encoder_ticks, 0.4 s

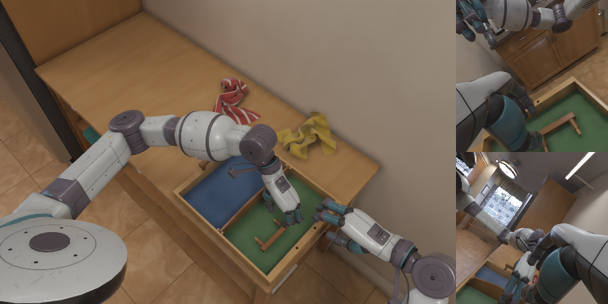R joints 81 50 -11 99 129 -85 -46, 663 -262 274, 1 64 -77, 0 77 64, 40, tips 21 28 153, 30 88 155, 6 88 155. L joints 112 25 -67 101 93 -73 -20, 677 -119 115, 0 -2 -100, 2 100 -2, 34, tips 21 -31 153, 30 -85 154, 6 -85 154. Torso joints 284. Base. Camera 227 -364 1114, 41 42 -81, 70 -71 -1
2971,2616,1919,3174,3521,1085,1522,40,21,28,153,30,88,155,6,88,155,3324,2338,1287,3197,3111,1220,1823,34,21,-31,153,30,-85,154,6,-85,154,284,0,0,2048

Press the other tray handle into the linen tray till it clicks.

2970,2616,1920,3174,3522,1086,1522,40,21,28,153,30,88,155,6,89,155,3290,2329,1258,3195,3073,1261,1815,34,21,-30,153,30,-85,154,6,-86,154,284,0,0,2048
